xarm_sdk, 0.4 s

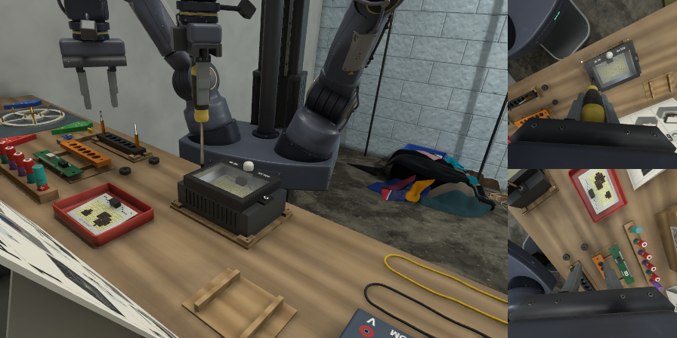R 425 -227 971, 0 0 -100, 72 -69 0, 39. L 433 4 1014, 0 0 -100, 76 66 0, 29. Base. Camera 978 285 1163, -86 -27 -43, -32 94 5
right.set_servo_cartesian([425.1, -227.5, 971.1, -179.9, 0.2, 46.3])
right.set_gripper_position(303)
left.set_servo_cartesian([432.8, 3.8, 1014.3, 179.8, 0.0, 131.0])
left.set_gripper_position(226)
base.move(0.0, 0.0, 0.0)

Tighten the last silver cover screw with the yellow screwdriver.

right.set_servo_cartesian([425.4, -227.5, 971.0, -179.9, 0.2, 46.3])
left.set_servo_cartesian([434.2, 4.3, 1017.5, 179.9, -0.1, 132.8])
left.set_gripper_position(1)
base.move(0.0, -0.1, 0.0)
